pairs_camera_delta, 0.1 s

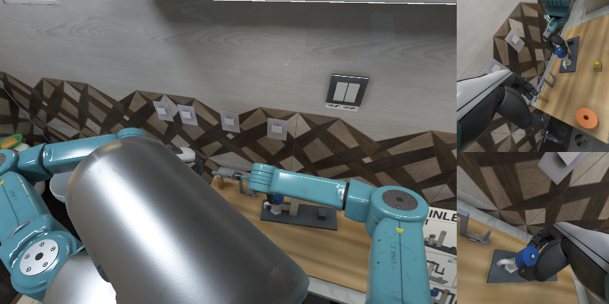R 156 137 851, 7 70 71, 65 -57 50, 42, tips 16 17 124, 24 73 125, 6 74 125. L -119 74 802, 9 67 73, -80 49 -35, 46, tips 15 -16 125, 24 -78 126, 7 -77 125. Base. Camera 848, -9 -67 -73

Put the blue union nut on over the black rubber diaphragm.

R: position x=+0 y=+1 z=+0 rotation rx=-7.3 ry=-16.8 rz=-14.3 grip=+11 thumb thumb_x=-1 thumb_y=-7 thumb_z=+0 index index_x=+0 index_y=+8 index_z=+0 middle middle_x=+0 middle_y=+8 middle_z=+0 | L: position x=+0 y=+0 z=+0 thumb thumb_x=+0 thumb_y=+0 thumb_z=+0 middle middle_x=+0 middle_y=+1 middle_z=+0 | base forward=+0 left=+0 turn_left=+0.0
